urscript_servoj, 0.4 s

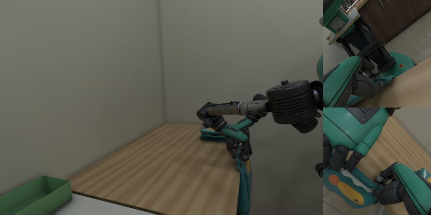R joints 29 18 -43 116 7 -95 42, 445 -31 833, -9 -1 -100, 99 10 -9, 1, tips 17 42 123, 21 58 126, 4 57 125, -12 52 122, -27 53 109. L joints 80 20 -88 64 108 -110 -132, 444 101 833, -10 0 -99, 99 0 -10, 2, tips 16 -40 123, 22 -58 126, 3 -57 125, -13 -52 122, -27 -52 109. Torso joints 245. Base. Camera 413 871 1160, 40 -90 -15, -92 -40 -6
servoj([0.5002, 0.3066, -0.7516, 2.0325, 0.1306, -1.6510, 0.7281]) # right
rq_move(252) # right
set_thumb([0.017, 0.042, 0.123]) # right
set_index([0.021, 0.058, 0.126]) # right
set_middle([0.004, 0.057, 0.125]) # right
set_ring([-0.012, 0.052, 0.122]) # right
set_little([-0.027, 0.053, 0.109]) # right
servoj([1.4001, 0.3453, -1.5331, 1.1087, 1.8830, -1.9220, -2.3110]) # left
rq_move(249) # left
set_thumb([0.016, -0.040, 0.123]) # left
set_index([0.022, -0.058, 0.126]) # left
set_middle([0.003, -0.057, 0.125]) # left
set_ring([-0.013, -0.052, 0.122]) # left
set_little([-0.027, -0.052, 0.109]) # left
set_torso([0.245])
set_base([0.000, 0.000, 0.0000])

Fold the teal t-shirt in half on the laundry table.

servoj([0.5484, 0.2817, -0.7339, 1.9396, 0.1523, -1.6113, 0.6990]) # right
rq_move(255) # right
set_thumb([0.017, 0.059, 0.116]) # right
set_index([0.020, 0.044, 0.121]) # right
set_middle([0.004, 0.051, 0.122]) # right
set_ring([-0.012, 0.051, 0.122]) # right
servoj([1.4296, 0.2467, -1.5718, 0.9023, 1.8797, -1.9426, -2.4247]) # left
rq_move(255) # left
set_thumb([0.018, -0.058, 0.116]) # left
set_index([0.021, -0.043, 0.120]) # left
set_middle([0.004, -0.051, 0.122]) # left
set_ring([-0.013, -0.051, 0.122]) # left
set_base([0.000, 0.000, 0.0001])
